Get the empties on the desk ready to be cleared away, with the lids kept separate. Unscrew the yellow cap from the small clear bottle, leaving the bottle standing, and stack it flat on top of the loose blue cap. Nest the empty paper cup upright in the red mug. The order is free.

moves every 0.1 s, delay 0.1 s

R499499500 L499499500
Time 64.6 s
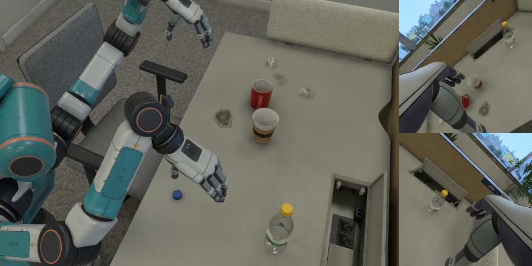C549 R503685374500600501595500467093t515490622i521603619m504605623r487605619l472601598e436695341 L495678492500600500405500532093t515510622i521397619m504395623r487394619l472398598e440700525

R499496500 L499496500
R498489501e497491503 L497490501e498491500
R496480501500500499500e496484505 L496482501500500499500e496484501
R496473501e495480508 L496475501e498478499
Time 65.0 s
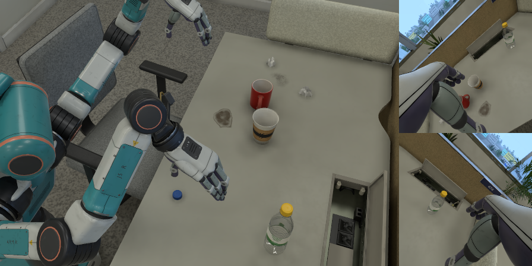C549 R502682374500600501595500467093t515490622i521603619m504605623r487605619l472601598e436693342 L494675493500600500405500532093t515510622i521397619m504395623r487394619l472398598e440698525

R498473500e496479511 L499473500e500476496
R501477500e496480511 L501476500e500477497
R500478500e497481509 L500478500e499478498
R500478500e497481509 L499477500e499478498
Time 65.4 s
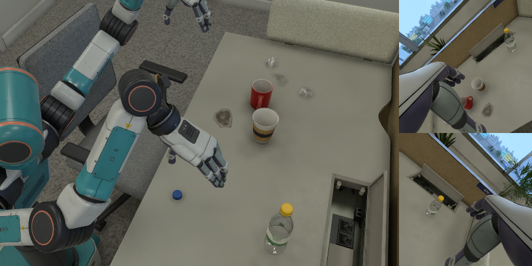C549 R501671374500600501595500467093t515490622i521603619m504605623r487605619l472601598e434684347 L494664493501600500405501532093t515510622i521397619m504395623r487394619l472398598e439688524

R500478500e497482510 L500478499e499478498
R501481499e498484509 L501481499e499480499
R502484500e499486507 L502483499e499482500
R502490500e500490504 L502488499e498485502
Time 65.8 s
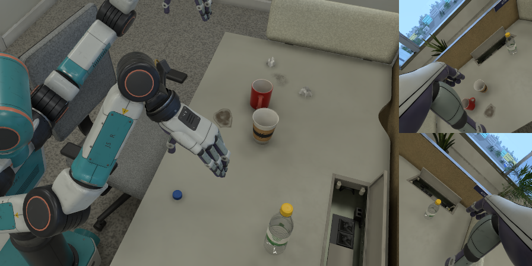C549 R502662374500600501595500467093t515490622i521603619m504605623r487605619l472601598e433675351 L494655493501600500405501532093t515510622i521397619m504395623r487394619l472398598e439678523

R501496499e501496502 L502495500500500500500e499493501
R501500499500500501500 L501500500
hold
L499498500500500500500
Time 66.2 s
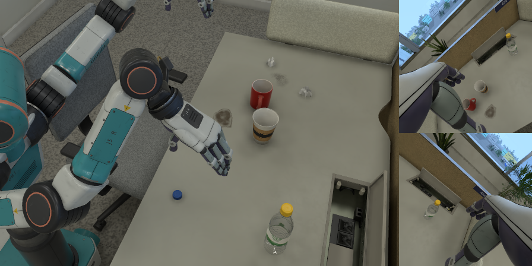C549 R503661374499600501594501467093t515490622i521603619m504605623r487605619l472601598e433673352 L495653492500600500405500532093t515510622i521397619m504395623r487394619l472398598e438675524

hold
hold
R500500500 Lr500501500
Li501500500m501500500r500518503l500506503
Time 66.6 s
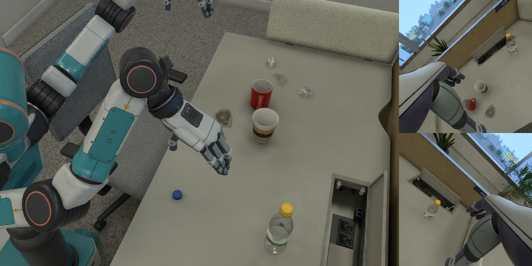C549 R503660374499600501595501467093t515490622i521603619m504605623r487605619l472601598e433673352 L495653493500600500405500532093t515510622i521397619m504395623r487394619l472398598e439675523

Li502500500r501548496l501526507
Li502500500m502500500r502562475l507555495
Lr503551462l509558475
Lr503527464l507540467
